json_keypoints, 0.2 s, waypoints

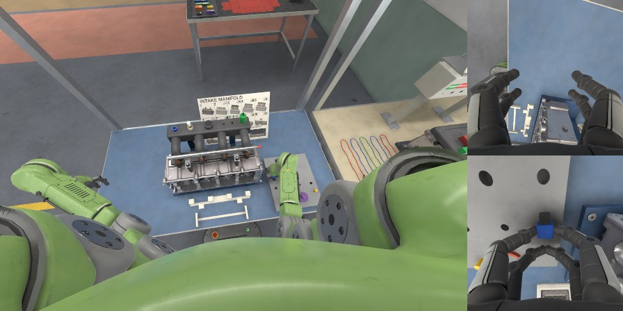R 406 -288 21, 18 0 -98, 0 100 0, 19, tips 18 -17 146, 18 18 145, -18 5 143, -18 -5 143. L 335 517 237, 0 -1 -100, 98 18 0, 84, tips 18 50 146, 18 -50 147, -18 -50 147, -18 50 147. Base. Camera 94 -8 936, 45 -7 -89, -14 -99 0
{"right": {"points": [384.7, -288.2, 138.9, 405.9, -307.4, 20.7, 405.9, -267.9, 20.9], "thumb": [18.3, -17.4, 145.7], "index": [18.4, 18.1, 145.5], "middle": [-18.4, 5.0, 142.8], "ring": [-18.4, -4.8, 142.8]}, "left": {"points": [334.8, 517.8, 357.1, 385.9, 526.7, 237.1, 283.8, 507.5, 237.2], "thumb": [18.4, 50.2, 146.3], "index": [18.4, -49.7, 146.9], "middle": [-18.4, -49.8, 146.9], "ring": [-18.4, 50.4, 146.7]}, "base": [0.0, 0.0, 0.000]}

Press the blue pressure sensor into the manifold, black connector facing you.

{"right": {"points": [384.5, -287.6, 139.4, 405.6, -299.2, 21.2, 405.6, -274.9, 21.3], "thumb": [18.3, 9.4, 131.8], "index": [18.4, -19.7, 124.7], "middle": [-18.4, -22.8, 124.7], "ring": [-18.4, 22.9, 124.7]}, "left": {"points": [334.4, 517.8, 357.3, 385.7, 526.8, 237.3, 283.2, 507.5, 237.3], "thumb": [18.4, 50.0, 146.3], "index": [18.4, -50.0, 146.9], "middle": [-18.4, -50.1, 146.9], "ring": [-18.4, 50.0, 146.6]}, "base": [0.4, 0.3, 0.000]}
